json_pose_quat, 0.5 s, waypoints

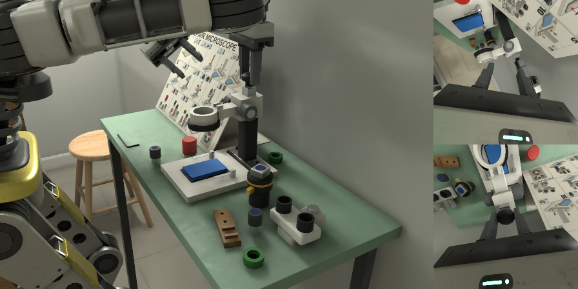R 485 -93 228, 1 0 -100, -4 100 0, 35. L 394 47 230, 35 -84 -41, 82 7 57, 50. Base. Camera 78 -847 484, 36 82 -44, 92 -40 -1
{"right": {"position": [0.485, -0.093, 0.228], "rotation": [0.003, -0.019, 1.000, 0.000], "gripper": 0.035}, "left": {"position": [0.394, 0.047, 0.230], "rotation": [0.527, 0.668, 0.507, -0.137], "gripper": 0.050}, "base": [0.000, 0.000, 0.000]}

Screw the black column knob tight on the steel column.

{"right": {"position": [0.484, -0.093, 0.229], "rotation": [0.003, 0.470, 0.883, 0.001], "gripper": 0.001}, "left": {"position": [0.394, 0.048, 0.231], "rotation": [0.528, 0.668, 0.507, -0.136]}}
